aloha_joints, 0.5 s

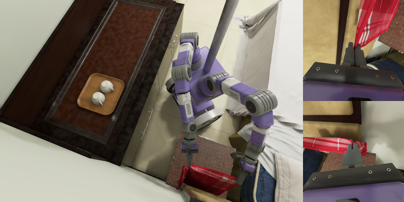R joints -51 83 14 62 40 -11 115, 387 497 350, 38 79 -49, 90 -43 0, 2. L joints 84 20 -5 115 117 45 -61, 190 693 359, 64 57 -51, -35 -37 -86, 6. Torso joints 6. Camera 525 489 1478, -9 -37 -93, -90 42 -8
[1.463, 0.351, -0.079, 2.005, 2.050, 0.786, -1.062, 0.07, -0.897, 1.447, 0.240, 1.090, 0.705, -0.201, 2.016, 0.02, 0.006]

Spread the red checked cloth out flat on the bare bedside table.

[1.550, 0.868, -0.134, 2.011, 2.313, 1.084, -1.491, 0.00, -0.870, 1.685, 0.185, 1.176, 0.646, -0.192, 2.024, 0.02, 0.006]
